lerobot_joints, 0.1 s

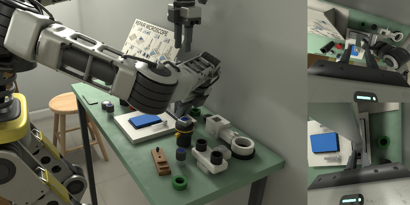R joints 63 38 -75 78 95 -73 -69, 487 -135 43, -10 44 -89, 98 21 -1, 14. L joints 103 -13 -96 44 -75 93 -119, 505 -91 251, 0 0 -100, 8 -100 0, 40. Torso joints 404. Base. Camera 78 -847 484, 36 82 -44, 92 -40 -1
{"right_j1.pos": 62.7, "right_j2.pos": 37.7, "right_j3.pos": -74.8, "right_j4.pos": 77.7, "right_j5.pos": 94.6, "right_j6.pos": -72.8, "right_j7.pos": -68.7, "right_grip.pos": 12, "left_j1.pos": 102.9, "left_j2.pos": -12.8, "left_j3.pos": -96.2, "left_j4.pos": 43.6, "left_j5.pos": -74.7, "left_j6.pos": 92.9, "left_j7.pos": -119.1, "left_grip.pos": 36, "t1.pos": 404.4, "forward.pos": 0.0, "left.pos": 0.0, "turn_left.pos": 0.0}

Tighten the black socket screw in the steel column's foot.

{"right_j1.pos": 63.4, "right_j2.pos": 35.7, "right_j3.pos": -74.8, "right_j4.pos": 74.6, "right_j5.pos": 95.5, "right_j6.pos": -75.9, "right_j7.pos": -75.9, "right_grip.pos": 12, "left_j1.pos": 102.9, "left_j2.pos": -12.8, "left_j3.pos": -96.2, "left_j4.pos": 43.6, "left_j5.pos": -74.7, "left_j6.pos": 92.9, "left_j7.pos": -119.1, "left_grip.pos": 36, "t1.pos": 404.4, "forward.pos": -0.1, "left.pos": 0.0, "turn_left.pos": 0.0}
